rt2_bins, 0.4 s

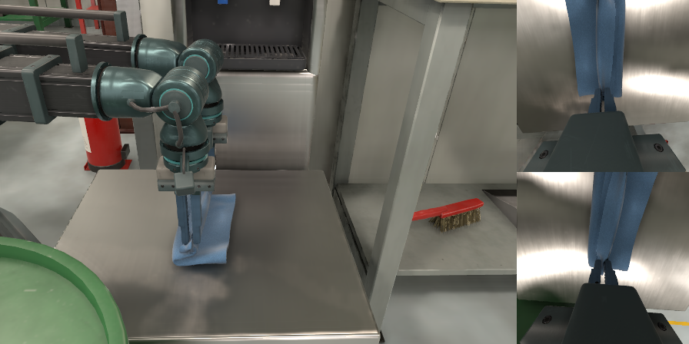R 366 -557 477, 0 0 -100, 71 -71 0, 6. L 485 -459 477, 0 0 -100, -70 71 0, 5. Camera 56 -971 909, 64 57 -52, 68 -74 3

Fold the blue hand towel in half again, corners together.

0 131 126 128 128 128 128 242 132 124 128 128 128 128 238
